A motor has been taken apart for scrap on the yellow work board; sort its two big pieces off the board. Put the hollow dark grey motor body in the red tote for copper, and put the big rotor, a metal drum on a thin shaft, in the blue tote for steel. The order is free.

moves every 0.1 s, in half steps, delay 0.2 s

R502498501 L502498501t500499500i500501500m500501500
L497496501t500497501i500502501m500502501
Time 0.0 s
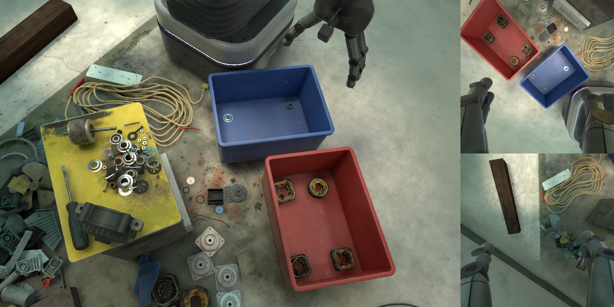C565 R327591429498600501581502442126t500425646i512574647m488574647e352551521 L552609352499600500419499559126t500575645i512426647m488426647e611565428

L488496500500502500500t500492503i500506502m500506502
R501496503 L476496497500504500500t500498501i500501501m500501501
L463496496500508500500t500491503i500508502m500508502
L450496494500510500500t500502498i500500499m500500499
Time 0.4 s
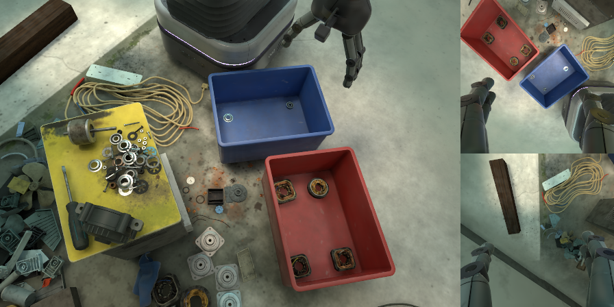C565 R327591429498600501581502442126t500425646i512574647m488574647e352551521 L550609351499600500420499560124t500571647i512429648m488429648e611565427

L435496492500512500500t500499500i500501500m500501500
L424496490499514502500t500492501i500505501m500505501
L418496489499516502500t500499499i500502499m500502499
L412496488499516502500t500500498
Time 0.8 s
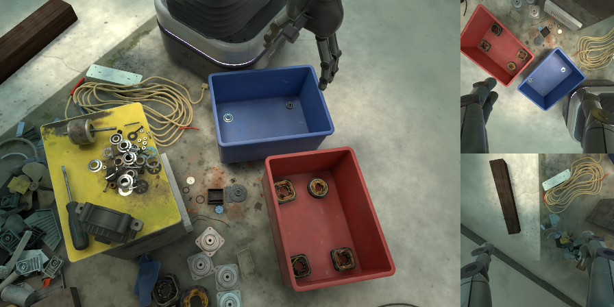C565 R327591429498600501581502442126t500425646i512574647m488574647e352551522 L538609350499600501425499566121t500569647i512431648m488431648e610562416

L411496489499516502500t500502497i500499498m500499498e473408389
L424496490499514502500t500499499i500502499m500502499
L457498493501508503500t500494501i500504501m500504501
L476498497501504503500t500483502i500513502m500513502
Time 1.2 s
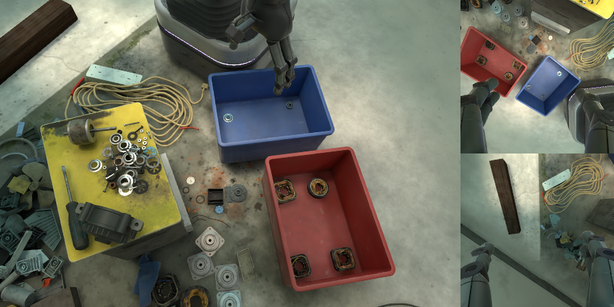C565 R327591429498600501581502442126t500425646i512574647m488574647e352551522 L519609347500600500434500575115t500566646i512434647m488434647e605549395

L479498499499504502500t500497500i500502500m500502500e481514482
L478496498499506502500t500492501i500506501m500506501e481556493
L475498499501506503500t500509498i500494498m500494498
R500498500 L470498499500506500500t500506499i500497499m500497499
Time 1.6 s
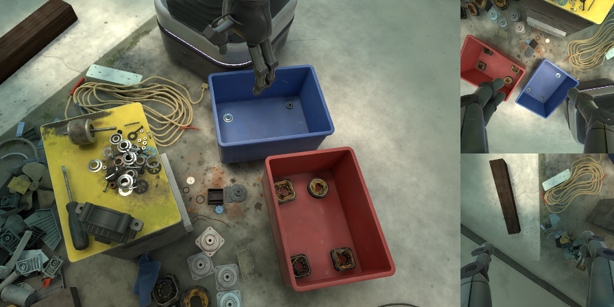C565 R327591429498600501581502442126t500425646i512574647m488574647e352550522 L512609346500600500436499577098t500557647i512442648m488442648e601538386

L450500494500510500500t500506498
L426502491499514502500t500500499i500500499m500500499
L413502490499516502500t500496500i500501500m500501500
L411502489500516500500t500497500
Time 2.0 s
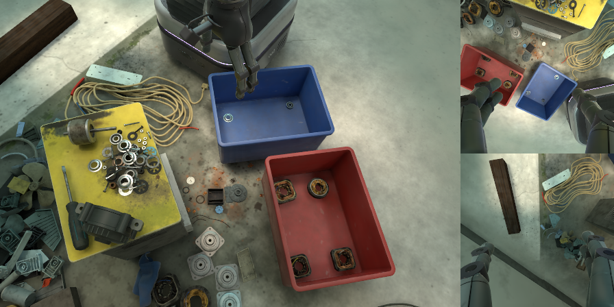C565 R327591429498600501581502442126t500425646i512574647m488574647e352551521 L503610345499600501442498581106t500562646i512439647m488439647e595553384

R501496503 L412506488500516500500t500497500i500501500m500501500
L414508489498516499500t500492501i500506501m500506501
L414506489497516501500t500499500i500503500m500503500
L414506489499516502500t500496501i500504501m500504501
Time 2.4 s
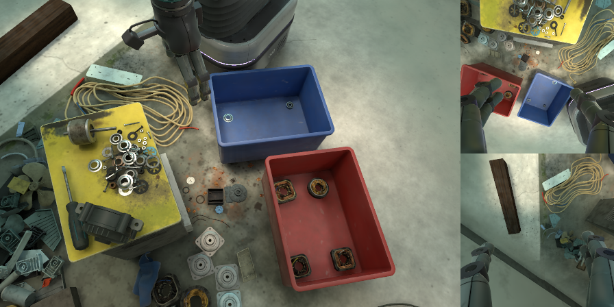C565 R327591429498600501581502442126t500425646i512574647m488574647e352551522 L483611342499600501452498588101t500558646i512440647m488440647e575569378

L414510489499518502500t500504499i500499499m500499499
L411512489499518502500t500499499i500503499m500503499
L414514489499516502500t500498499
L412516488499516502500t500496500i500504500m500504500
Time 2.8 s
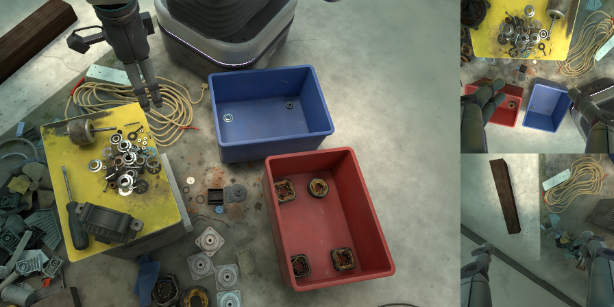C565 R327591429498600501581502442126t500425646i512574647m488574647e352550522 L464614339499600501464499593096t500556646i512444647m488444647e555575374

L417520488500516500500i500503500m500503500
L418524489499516502500t500489501i500509501m500509501
L420528490499516502500t500498500i500503500m500503500e419488496
L424530490497516501500t500496500i500505500m500505500
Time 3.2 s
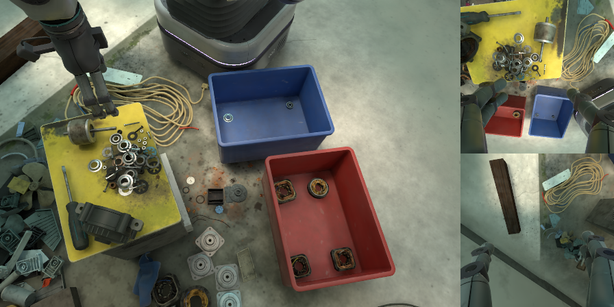C565 R327591429498600501581502442126t500425646i512574647m488574647e352550522 L445618337500600502475498597088t500553646i512448647m488448647e537576372

L434532489497510501500t500488499i500511499m500511499
L442538491499504502500t500502500i500499500m500499500
L457538493i500496500m500496500
L472538497
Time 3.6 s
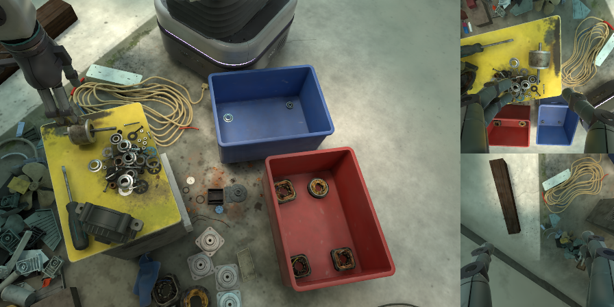C565 R327591429499600501581502442126t500425646i512574647m488574647e352551522 L429626334500600501484499599069t500543646i512457647m488457647e520573372

L487526499
L497518501
L502508501
hold
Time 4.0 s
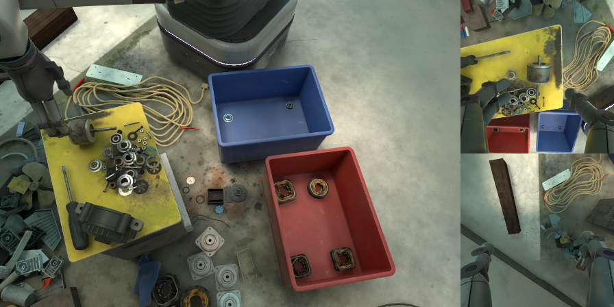C565 R327591429499600501581502442126t500425646i512574647m488574647e352551522 L423633334500600501484499599083t500551646i512451647m488451647e512573375

hold
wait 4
L504494500
hold
hold
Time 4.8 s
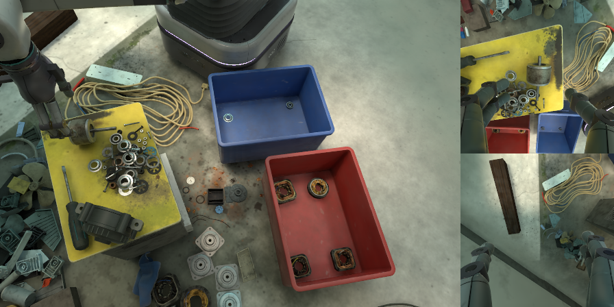C565 R327591430499600501581502442126t500425646i512574647m488574647e352551522 L423634334499600501484499599083t500551646i512451647m488451647e512574375

hold
L502506504
L500516504
L500528504
L498534503
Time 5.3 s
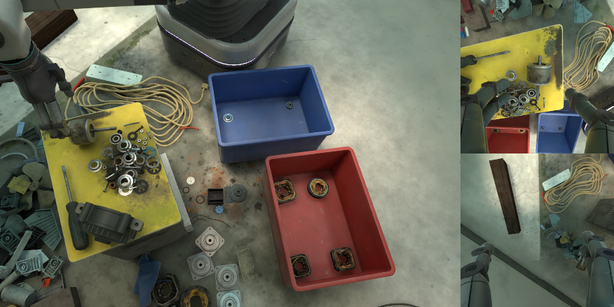C565 R327591429499600501581502442126t500425646i512574647m488574647e352551522 L424634334499600501484499599083t500551646i512451647m488451647e512574375

L500540504
L501540503
L502540501
L501540503
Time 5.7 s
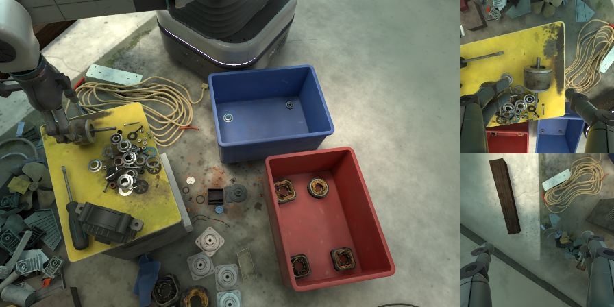C565 R327591429499600501581502442126t500425646i512574647m488574647e352551522 L423642334500600501484499599083t500551646i512451647m488451647e511576377

L501540503
L503540502e481498509
L502532501
L502520501
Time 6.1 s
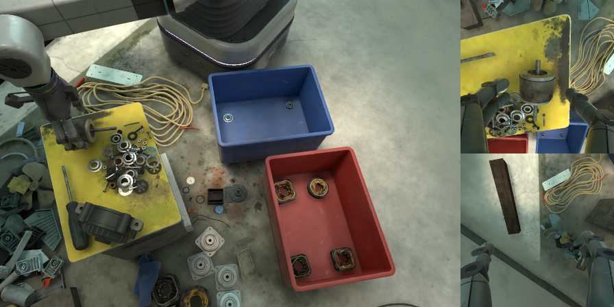C565 R327591429499600501581502442126t500425646i512574647m488574647e352551522 L423652335500600501484499599083t500551646i512451647m488451647e508578380

hold
L503500502
hold
Lt500496500i500502500m500502500
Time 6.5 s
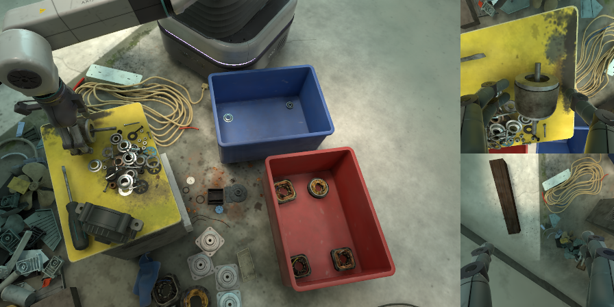C565 R327591430499600501581502442126t500425646i512574647m488574647e352550522 L423657335500600501484499599083t500551646i512451647m488451647e507578381

Lt500493500i500505500m500505500
Lt500494500
Lt500497500i500505500m500505500
Li500505500m500505500
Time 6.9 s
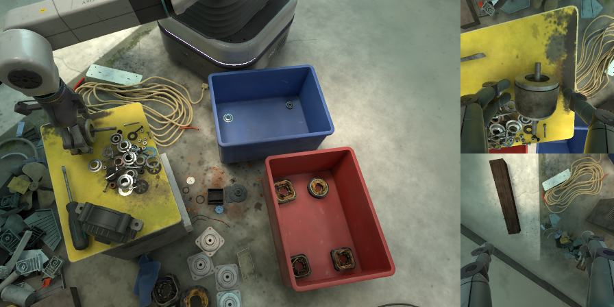C565 R327591430499600501581502442126t500425646i512574647m488574647e352550522 L423657335499600501484499599076t500546646i512453647m488453647e507578381

Li500505500m500505500
Lt500498500i500505500m500505500
Lt500496500i500505500m500505500
Li500505500m500505500
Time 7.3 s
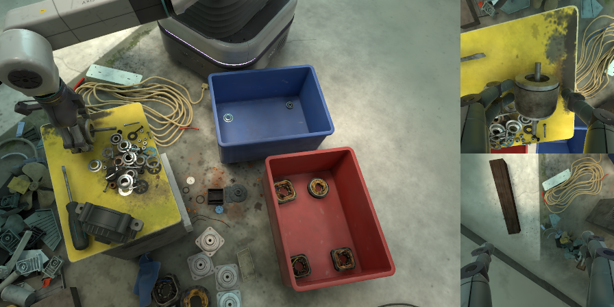C565 R327591429499600501581502442126t500425646i512574647m488574647e352550522 L423657335499600501484499599069t500545646i512459647m488459647e507578381

Lt500496500i500505500m500505500
Lt500495500i500505500m500505500
Li500500499m500501500
Lt500495500i500499500
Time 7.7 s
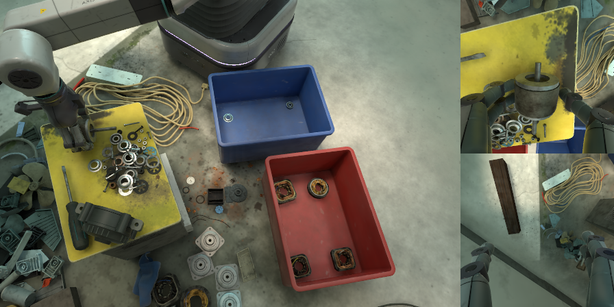C565 R327591429499600501581502442126t500425646i512574647m488574647e352550522 L423657335499600501484499599060t500541646i512463647m488464647e507578381

Lt500495500m500499500
Lt500495500
L502496501t500495499i500504499m500505499
Lt500485496i500514497m500514497
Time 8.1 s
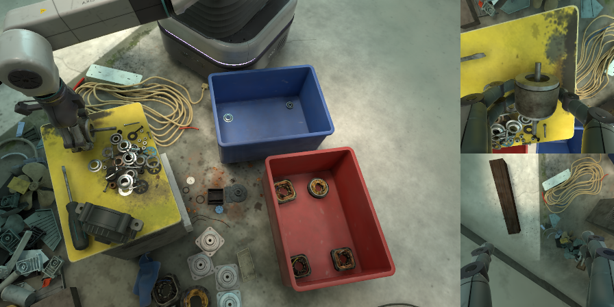C565 R327591429499600501581502442126t500425646i512574647m488574647e352550522 L423657335499600501484499599056t500536646i512462647m488463647e507578381

Lt500475492i500522495m500522495
Lt500472490i500523495m500524494
Lt500471490i500524495m500525494
hold
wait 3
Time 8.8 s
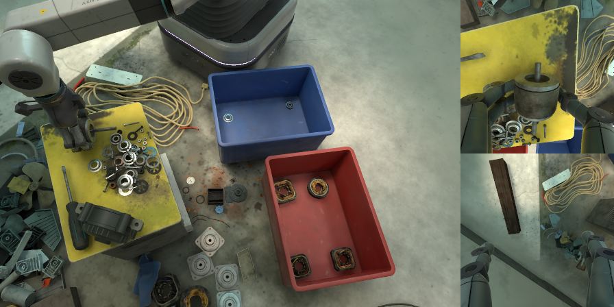C565 R327591429499600501581502442126t500425646i512574647m488574647e352550522 L423658335500600501484499599051t500533645i512465646m488465646e507578381

L502492501
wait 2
L502486501
L502480501
L502470501
L501462503
L502448504
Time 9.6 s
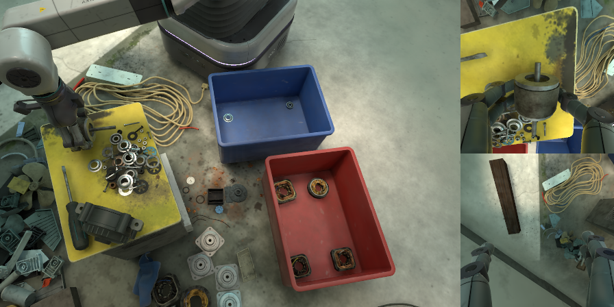C565 R327591429499600501581502442126t500425646i512574647m488574647e352550522 L423656335500600501484499599051t500533645i512465646m488465646e507578381

L502438504
L509432505
L515428506
L529426515e533494483
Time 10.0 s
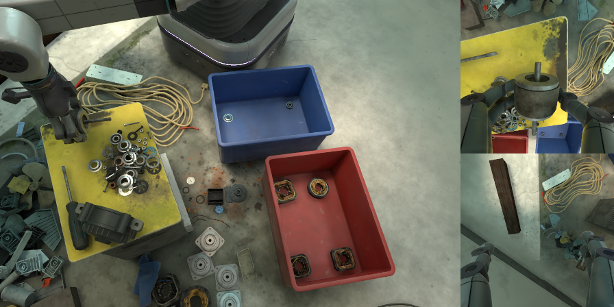C565 R327591429499600501581502442126t500425646i512574647m488574647e352550522 L423646335499600501484499599051t500533645i512465646m488465646e510577379

L541426522e548498482
L556434531e561504487
L566446537e567508493
L576458540e575510498
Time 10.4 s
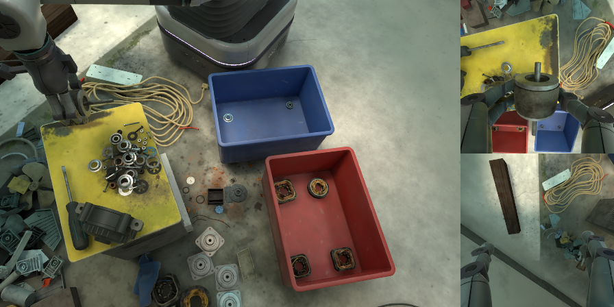C565 R327591429499600501581502442126t500425646i512574647m488574647e352551522 L430632339499600500484500599051t500533645i512465646m488465646e519576375

L581468543e580510503
L583478544e582508507
L583484544e583504509
L587490545e585500513
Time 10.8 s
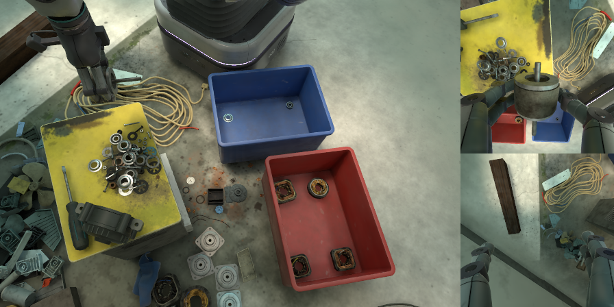C565 R327591429499600501581502442126t500425646i512574647m488574647e352550522 L446625347499600500484500599051t500533645i512465646m488465646e537579374

L587494545e584494515
L586498546
L585502545
L585506545
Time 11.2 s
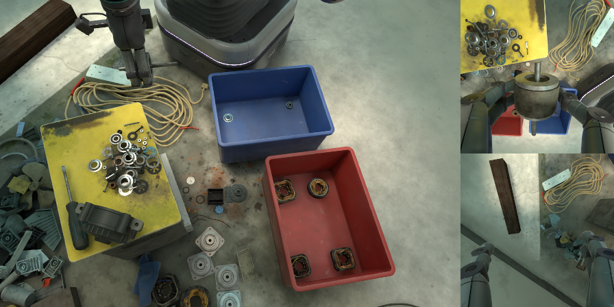C565 R327591429499600501581502442126t500425646i512574647m488574647e352550522 L464624357499600500484499599051t500533645i512465646m488465646e556578377

L584508543
L586512544
L584516543e581446520
L583522544e578436518
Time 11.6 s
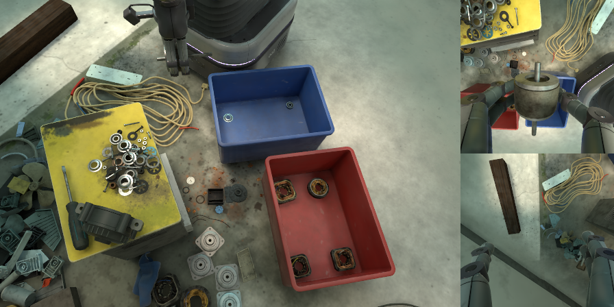C565 R327591429499600501581502442126t500425646i512574647m488574647e352551522 L482626366499600501484499599051t500533645i512465646m488465646e576574382

L582524542
L581530541
L579532540
L579538540
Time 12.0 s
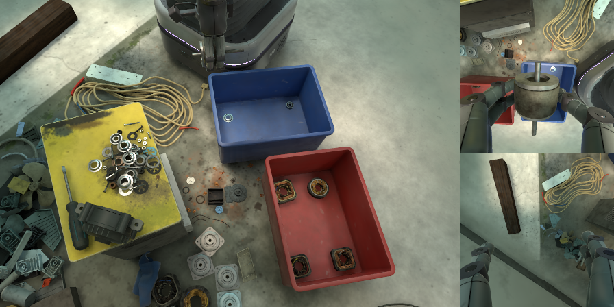C565 R327591429499600501581502442126t500425646i512574647m488574647e352551522 L500633375499600501484499599051t500533645i512465646m488465646e594559387

L573542538
L572548536
L570554535
L563556530
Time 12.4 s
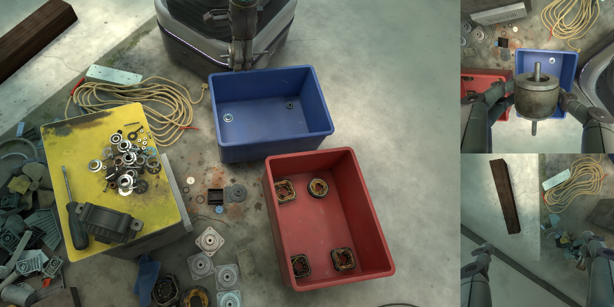C565 R327591429498600501581502442126t500425646i512574647m488574647e352551522 L516643383499600501484499599051t500533645i512465646m488465646e602543388

L559562530
L554568527
L549572527
L542574523
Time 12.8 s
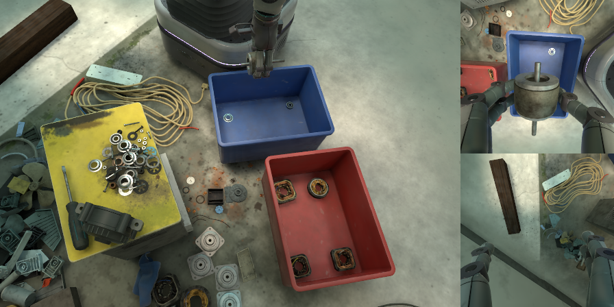C565 R327591429498600501581502442126t500425646i512574647m488574647e352551522 L529657390499600501484499599051t500533645i512465646m488465646e604537389

L537576520
L532578517
L529584515e494564529
L522586510e489568531
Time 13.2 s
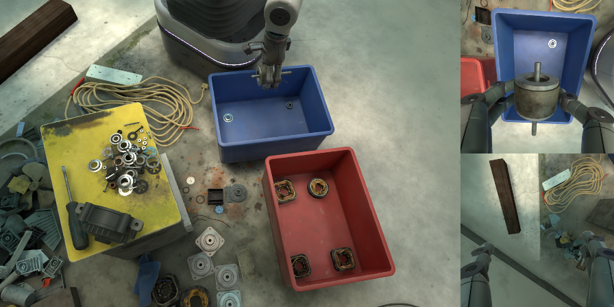C565 R327591429498600501581502442126t500425646i512574647m488574647e352551521 L538675394499600501484499599051t500533645i512465646m488465646e606546394

L517584507e485570533
L513582505e481568533
L510580503e476566530
L506576501e472564528
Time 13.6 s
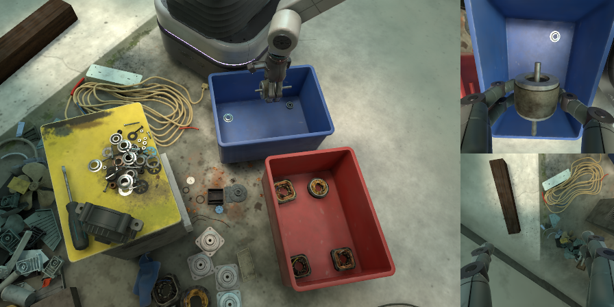C565 R327591429498600501581502442126t500425646i512574647m488574647e352551521 L542695396500600501484499599051t500533645i512465646m488465646e604561402

L505574503e469562526
L503568502e466554522
L502562501e464550521
L502552501e467544517
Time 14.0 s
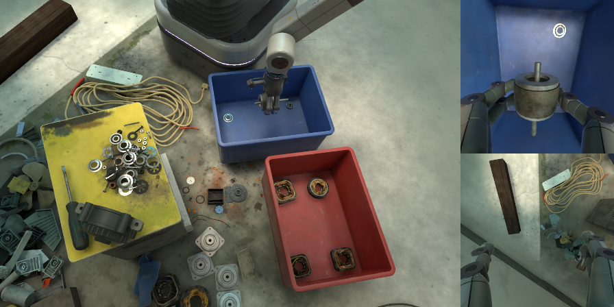C565 R327591429498600501581502442126t500425646i512574647m488574647e352551521 L544714396500600501484499599051t500533645i512465646m488465646e598575408

L502546504e468540516
L502536501e472532512
L500526500e477524507
L500516500e482518503
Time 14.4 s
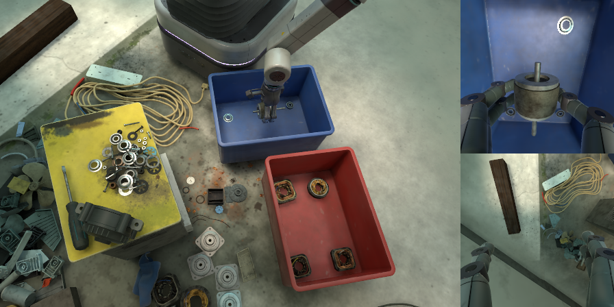C565 R327591429498600501581502442126t500425646i512574647m488574647e352550521 L544727397499600501484499599051t500533645i512465646m488465646e591584412

L500506500e489510503
L500498500e496506500
L500494500e498502496
Le499502497
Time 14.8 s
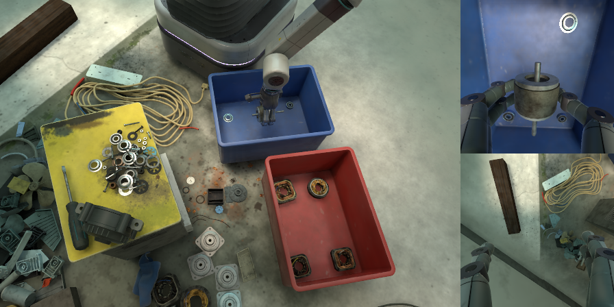C565 R327591429498600501581502442126t500425646i512574647m488574647e352550521 L544731396499600501484499599051t500533645i512465646m488465646e587588414

hold
hold
hold
hold
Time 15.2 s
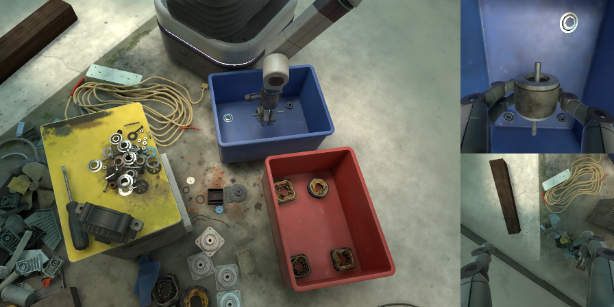C565 R327591429498600501581502442126t500425646i512574647m488574647e352551521 L544731397499600501484499599051t500533645i512465646m488465646e587588414

L500494500
L500496500
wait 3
L500496500
L500500500
L499504502
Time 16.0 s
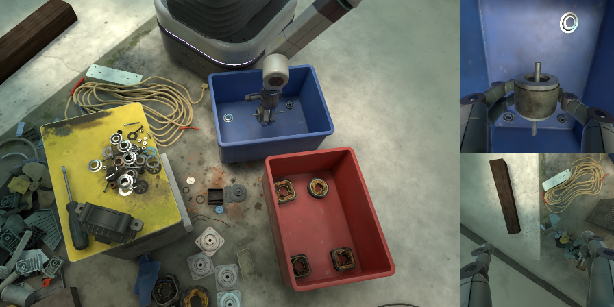C565 R327591429498600501581502442126t500425646i512574647m488574647e352551521 L544731397499600501484499599051t500533645i512465646m488465646e587589414

L499504502
L500504500
L501504498
L500506500
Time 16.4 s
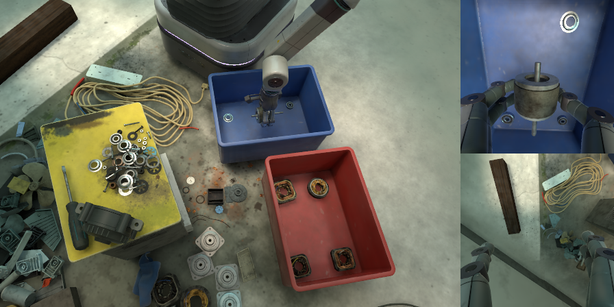C565 R327591429498600501581502442126t500425646i512574647m488574647e352551521 L544733397499600501484499599051t500533645i512465646m488465646e586590415

L499506502
L502504501
L500504500
L500504500
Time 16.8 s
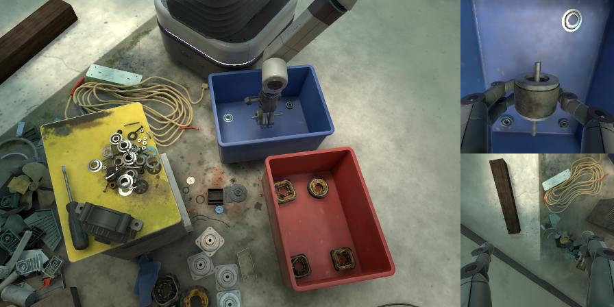C565 R327591429498600501581502442126t500425646i512574647m488574647e352551521 L544736397499600501484499599051t500533645i512465646m488465646e583592416

L499504502
L502504501
L501504498
L499504497t500472491i500524493
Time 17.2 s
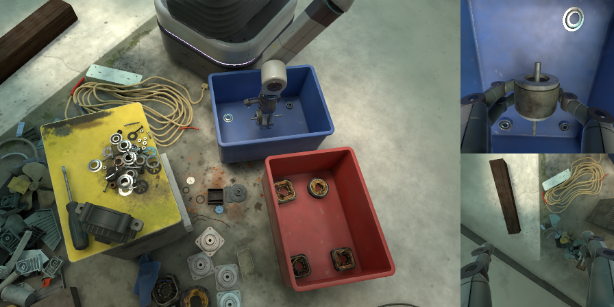C565 R327591429498600501581502442126t500425646i512574647m488574647e352551521 L544738397499600501484499599051t500533645i512465646m488465646e581593417

L498506499
L499506502
L502504501
L500504500
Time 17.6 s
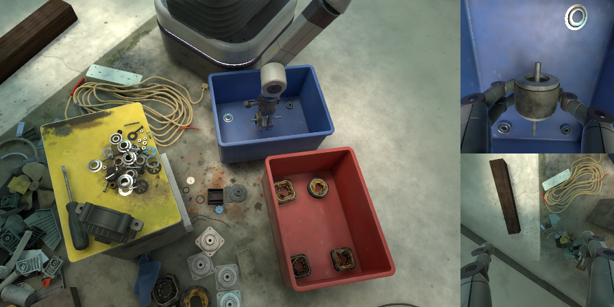C565 R327591429498600501581502442126t500425646i512574647m488574647e352551521 L544741396499600501484499599051t500533645i512465646m488465646e579595417

L500504500
L500506500
L501506498
L500504500
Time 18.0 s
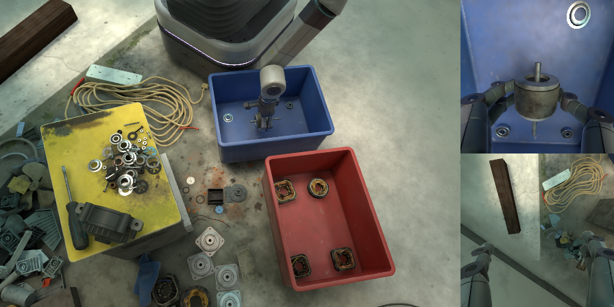C565 R327591429498600501581502442126t500425646i512574647m488574647e352551521 L544743397499600501484499599051t500533645i512465646m488465646e577597418

L500504500
L502504501
L499504502
L502506501
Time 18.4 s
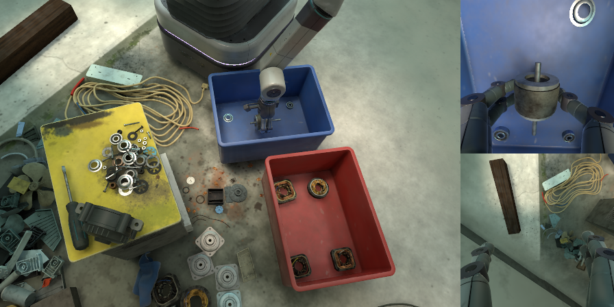C565 R327591429498600501581502442126t500425646i512574647m488574647e352551521 L544746396500600501484499599051t500533645i512465646m488465646e574599419

L498506499
L499504497
L498502499
L502500501
